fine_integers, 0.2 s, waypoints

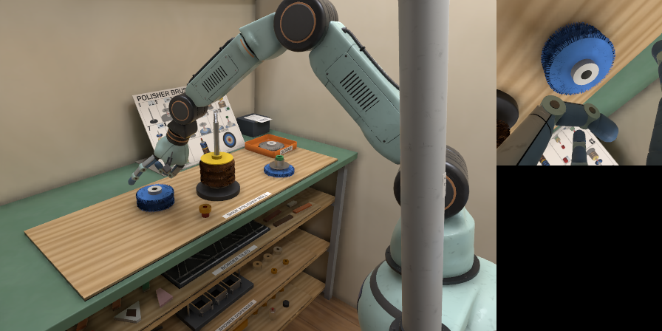R 611 152 95, 44 10 -89, 87 21 45, 116, tips 0 28 102, 73 42 146, -73 42 146. Base. Camera -182 671 535, 61 -68 -40, -75 -67 0
61105,15226,9509,17300,22090,5211,11555,0,2825,10158,7343,4249,14551,-7293,4216,14565,0,0,0

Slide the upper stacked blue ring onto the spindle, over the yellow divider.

61151,15139,8085,17305,22089,5209,11494,0,2666,10024,7268,4200,14555,-7256,4162,14573,2,9,0
